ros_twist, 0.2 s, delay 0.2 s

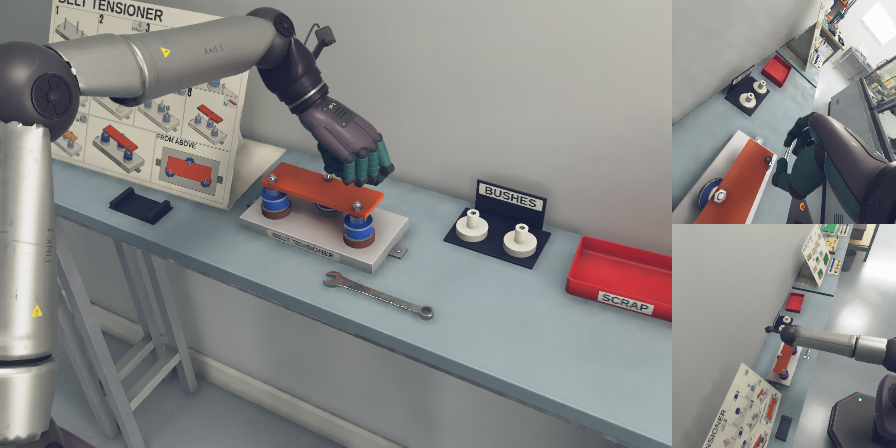R 619 -72 1007, 0 0 -100, 4 -100 0, 9, tips 17 30 106, 18 64 108, 6 44 75, -10 40 66, -21 39 60. Base. Camera -100 -523 1641, 64 43 -64, 52 -85 -6

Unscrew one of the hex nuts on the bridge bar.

twist: {linear: {x: 0.002, y: 0.003, z: -0.074}, angular: {x: 0.00, y: 0.00, z: 0.00}}
gripper: {position: 0.008}
thumb: {thumb_x: 0.000, thumb_y: 0.000, thumb_z: 0.000}
index: {index_x: 0.000, index_y: 0.000, index_z: 0.000}
middle: {middle_x: 0.000, middle_y: 0.000, middle_z: 0.000}
ring: {ring_x: 0.000, ring_y: 0.000, ring_z: 0.000}
little: {little_x: 0.000, little_y: 0.000, little_z: 0.000}
cmd_vel: {linear: {x: 0.000, y: 0.000}, angular: {z: 0.00}}
